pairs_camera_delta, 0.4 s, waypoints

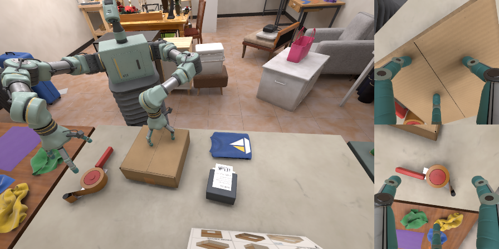R -459 122 667, 5 70 71, -45 65 -61, 142, tips 0 -82 146, 71 41 147, -71 41 147. L -135 61 859, 7 70 71, 98 10 -19, 110, tips 0 63 146, 54 -31 146, -55 -32 147. Base. Camera 1561, -7 -70 -71

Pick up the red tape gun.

R: position x=+4 y=+32 z=+32 thumb thumb_x=+0 thumb_y=+0 thumb_z=+0 index index_x=+0 index_y=+0 index_z=+0 middle middle_x=+0 middle_y=-1 middle_z=+1 | L: position x=+3 y=+3 z=+4 rotation rx=+0.0 ry=+0.2 rz=-0.1 grip=+1 thumb thumb_x=+0 thumb_y=+2 thumb_z=+0 index index_x=-2 index_y=+2 index_z=+1 middle middle_x=-1 middle_y=+0 middle_z=+0 | base forward=+0 left=+0 turn_left=+0.0
